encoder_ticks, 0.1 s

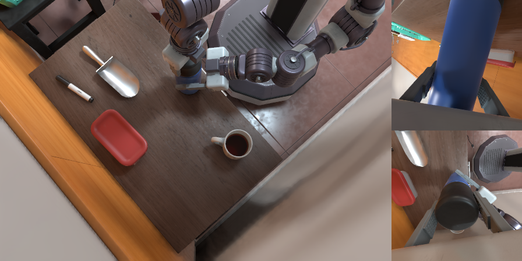R joints 102 -3 -111 82 -70 14 78, 504 44 221, 0 0 -100, -99 -14 0, 71. L joints -2 7 -5 104 -41 -25 13, 522 28 113, 69 -63 -34, 67 74 -1, 72. Torso joints 807. Camera 696 305 1178, -9 -11 -99, -75 66 0
3207,2009,786,2984,1249,2212,2933,71,2023,2126,1989,3233,1580,1767,2200,72,807

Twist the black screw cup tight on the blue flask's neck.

3203,2012,791,2988,1248,2203,3210,62,2021,2125,1988,3236,1583,1765,2198,63,808
